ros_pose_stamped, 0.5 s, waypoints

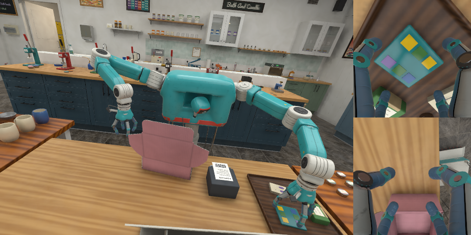R 310 -370 957, 0 0 -100, -59 81 1, 66, tips 0 -40 123, 39 0 123, 0 40 123, -40 0 123. L 570 383 850, 0 0 -100, -13 -99 0, 109, tips 0 61 124, 61 0 125, 0 -61 125, -60 0 125. Base. Camera 1020 -95 1387, -91 -2 -41, -6 99 9
right_pose: {position: {x: 0.3097, y: -0.3695, z: 0.9568}, orientation: {x: 0.310, y: -0.951, z: -0.003, w: 0.001}}
right_gripper: {position: 0.0664}
right_thumb: {thumb_x: 0.0000, thumb_y: -0.0398, thumb_z: 0.1232}
right_index: {index_x: 0.0392, index_y: 0.0000, index_z: 0.1233}
right_middle: {middle_x: 0.0000, middle_y: 0.0400, middle_z: 0.1232}
right_ring: {ring_x: -0.0400, ring_y: 0.0000, ring_z: 0.1234}
left_pose: {position: {x: 0.5703, y: 0.3832, z: 0.8496}, orientation: {x: -0.998, y: 0.063, z: 0.002, w: 0.000}}
left_gripper: {position: 0.1087}
left_thumb: {thumb_x: 0.0000, thumb_y: 0.0609, thumb_z: 0.1241}
left_index: {index_x: 0.0610, index_y: 0.0000, index_z: 0.1247}
left_middle: {middle_x: 0.0000, middle_y: -0.0612, middle_z: 0.1247}
left_ring: {ring_x: -0.0604, ring_y: 0.0000, ring_z: 0.1246}
base: {forward: 0.0000, left: 0.0000, turn_left: 0.000}

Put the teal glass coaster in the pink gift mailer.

right_pose: {position: {x: 0.3097, y: -0.3696, z: 0.9568}, orientation: {x: 0.310, y: -0.951, z: -0.003, w: 0.000}}
right_thumb: {thumb_x: 0.0000, thumb_y: -0.0394, thumb_z: 0.1231}
right_index: {index_x: 0.0388, index_y: 0.0000, index_z: 0.1232}
right_middle: {middle_x: 0.0000, middle_y: 0.0393, middle_z: 0.1232}
right_ring: {ring_x: -0.0394, ring_y: 0.0000, ring_z: 0.1234}
left_pose: {position: {x: 0.5731, y: 0.3872, z: 0.8163}, orientation: {x: -0.998, y: 0.062, z: -0.004, w: 0.000}}
left_gripper: {position: 0.1090}
left_thumb: {thumb_x: 0.0000, thumb_y: 0.0620, thumb_z: 0.1232}
left_index: {index_x: 0.0617, index_y: 0.0000, index_z: 0.1232}
left_middle: {middle_x: 0.0000, middle_y: -0.0619, middle_z: 0.1232}
left_ring: {ring_x: -0.0617, ring_y: 0.0000, ring_z: 0.1233}
